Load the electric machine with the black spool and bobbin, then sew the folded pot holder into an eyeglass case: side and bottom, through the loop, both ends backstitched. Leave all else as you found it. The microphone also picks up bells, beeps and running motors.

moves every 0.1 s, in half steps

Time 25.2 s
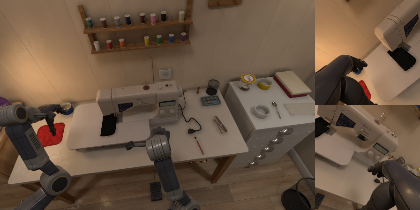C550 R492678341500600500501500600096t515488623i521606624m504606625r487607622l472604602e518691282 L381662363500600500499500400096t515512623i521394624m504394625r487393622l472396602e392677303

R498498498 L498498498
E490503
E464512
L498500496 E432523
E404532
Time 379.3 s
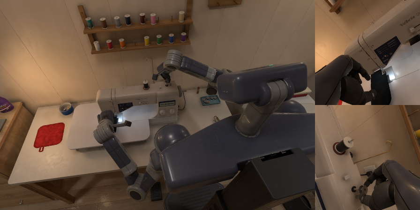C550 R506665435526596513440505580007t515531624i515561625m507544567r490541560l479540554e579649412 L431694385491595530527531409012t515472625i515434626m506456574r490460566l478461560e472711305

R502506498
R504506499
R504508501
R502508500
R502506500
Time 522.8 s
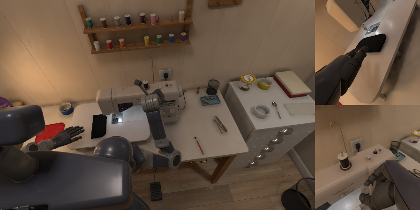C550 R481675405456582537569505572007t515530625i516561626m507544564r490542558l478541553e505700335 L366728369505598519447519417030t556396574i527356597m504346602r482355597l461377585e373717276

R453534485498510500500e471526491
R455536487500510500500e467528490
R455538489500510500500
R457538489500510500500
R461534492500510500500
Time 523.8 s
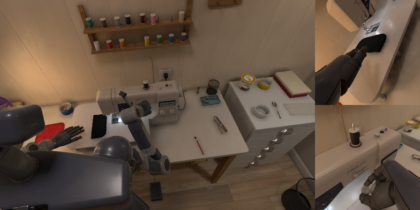C550 R466688402461582542578505563007t515530625i516561626m507544564r490542558l478541553e493710330 L366728369505598519447519417030t556396574i527356597m504346602r482355597l461377585e373717276

hold
R500500498
hold
hold
hold
R482516496500506500500
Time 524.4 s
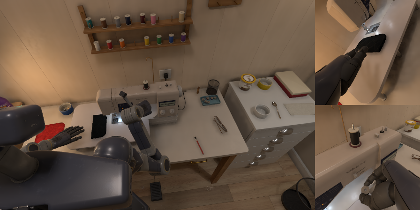C550 R466689402461582542578505562007t515530625i516561626m507544564r490542558l478541553e493710330 L366728369505598519447519417030t556396574i527356597m504346602r482355597l461377585e373717276

R462534494500510500500
R455540493500510498500e464522478
R455540493500512498500t502509498i501493498r500501499e466518478
R456540493500512500500e466518480
R458538495500510500500e468518482
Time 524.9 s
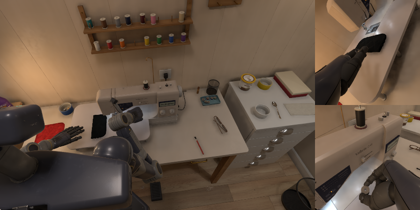C550 R454700400466582546585505553007t516531625i516561626m507544564r490542557l478541553e484716324 L366728369505598519447519417030t556396574i527356597m504346602r482355597l461377585e373716276

R460536498500510500500e471514487
R458534499500510500500e475510491
R458532499500510500500e482506498
R460530500500510500500t500508498e487504507
R462530502500508500500e489502511
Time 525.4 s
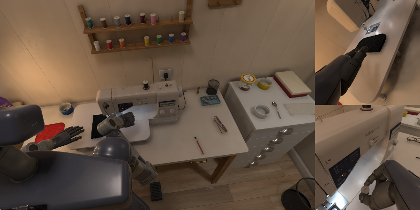C550 R443710401471582549589505545007t516531625i516561626m507544564r490542557l478541553e478718323 L366728369505598519447519417030t556396574i527356597m504346602r482355597l461377585e373716276

R462528502500508500500e490500515
R463526504500510500500e492498521
R465524504500510502500e493496523
R467524504500508502500e493496525
R469522505500506500500
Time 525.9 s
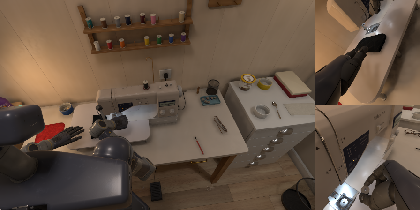C550 R434716402474582552592505538007t516531625i516561626m507544564r490542557l478541553e475717329 L366728369505598519447519417030t556396574i527356597m504346602r482355597l461377585e373716276

R471520505500506500500
R473520505500506500500
R475520507500506500500
R477516509500506500500
R477514511500504500500
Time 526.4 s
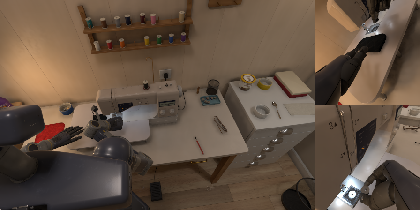C550 R426723405478582553595505532007t516531625i516561626m507544564r490542557l478541553e472716335 L366728369505598519447519417030t556396574i527356597m504346602r482355597l461377585e373717276

R478514514500504500500
R480514516500504500500
R484512516
R491508511t499508498
hold
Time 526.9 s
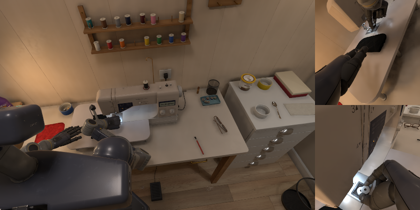C550 R422726409479582553595505530007t515531625i516561626m507544564r490542557l478541553e469714340 L366728369505598519447519417030t556396574i527356597m504346602r482355597l461377585e373717276

hold
hold
hold
R500500502500502500500
R500502504
R499504506
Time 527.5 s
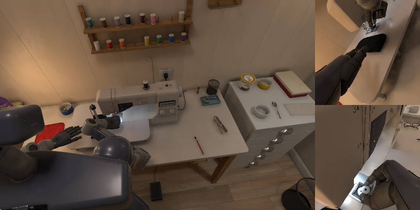C550 R422726410480582554596505529007t514531625i516561626m507544564r490542557l478541553e469714341 L366728369505598519447519417030t556396574i527356597m504346602r482355597l461377585e373717276

R501504506
R501502506
R501502506
R499502506
R500502504
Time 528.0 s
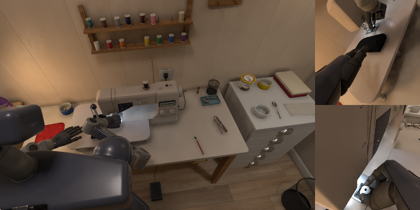C550 R422727412480582553596505529007t514531625i516561626m507544564r490542557l478541553e469714341 L366728369505598519447519417030t556396574i527356597m504346602r482355597l461377585e373717276

R500502504
hold
hold
hold
R500500498
R500502498
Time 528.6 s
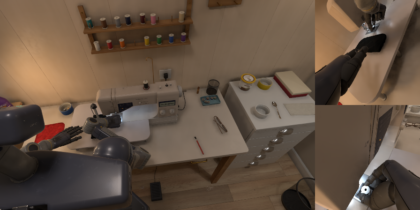C550 R422728413480582554596505529007t514531625i516561626m507544564r490542557l478541553e469714342 L366728369505598519447519417030t556396574i527356597m504346602r482355597l461377585e373717276

R502504500
R502504498
R500504498
R498504498
R500498498t502508498i501493498
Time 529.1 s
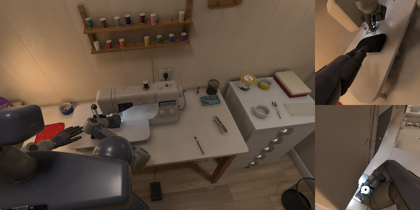C550 R422729413480582554596505529007t514531625i516561626m507544564r490542557l478541553e469714341 L366728369505598519447519417030t556396574i527356597m504346602r482355597l461377585e373717276

hold
hold
R498500498
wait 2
R500500500
R500502500
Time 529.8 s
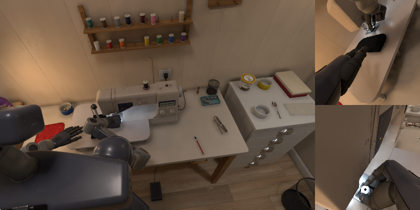C550 R422729413480582554596505529007t516531625i516561626m507544564r490542557l478541553e469714341 L366728369505598519447519417030t556396574i527356597m504346602r482355597l461377585e373717276

R500504500
R500506500
hold
hold
hold
R500500500500500500500t500509497
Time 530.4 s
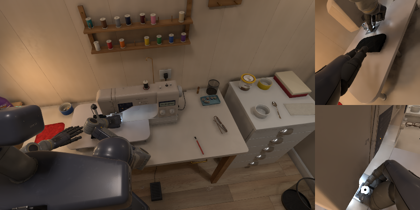C550 R422729413480582554596504529007t516531625i516560625m507544564r490542557l478541553e469714341 L366728369505598519447519417030t556396574i527356597m504346602r482355597l461377585e373717276

hold
hold
R500500498
hold
R500498498
hold
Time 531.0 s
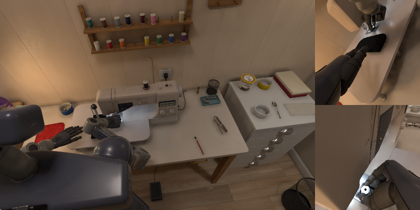C550 R422729413480582554596504529007t515531624i516561626m507544564r490542557l478541553e469714341 L366728369505598519447519417030t556396574i527356597m504346602r482355597l461377585e373717276

hold
hold
Rt500506499i501495499
Rt500502499i500498499
Rt500499500i500501500
Rt500498500i500502500
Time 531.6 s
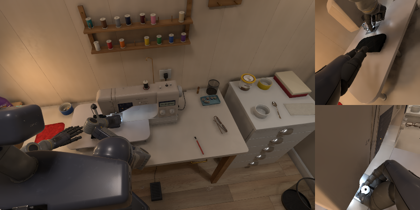C550 R422729413480582554596505529008t515530624i516562626m507544564r490542557l478541553e469714341 L366728369505598519447519417030t556396574i527356597m504346602r482355597l461377585e373717276

Rt500497500i500503500
Rt500496500i499504500
Rt500494500i499507500m500500502r500499502l500499502
Rt500496500m500497504r500497504l500499504
Ri500506499m500499507r500498506l500499503
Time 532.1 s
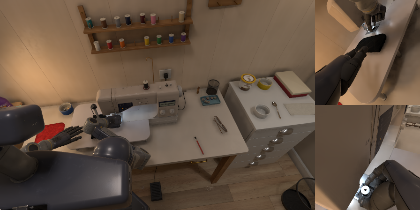C550 R422729413480582554596505529017t515524624i515568626m507543567r490541559l478540555e469714341 L366728369505598519447519417030t556396574i527356597m504346602r482355597l461377585e373717276

hold
Ri500502500m500501505r500501503l500500502
Ri500499500r500500502
Rr500500502
Ri500498500l501500502
hold
Rr500500501
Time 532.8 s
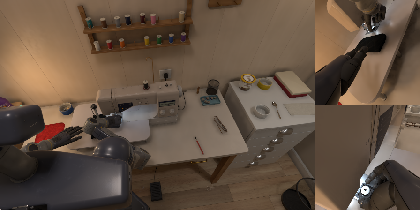C550 R422729413480582554596505529018t515523624i515570625m507543574r490540566l479539559e469714341 L366728369505598519447519417030t556396574i527356597m504346602r482355597l461377585e373717276

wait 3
R500498496
R500492496
R500488498
R500486500
R500486498
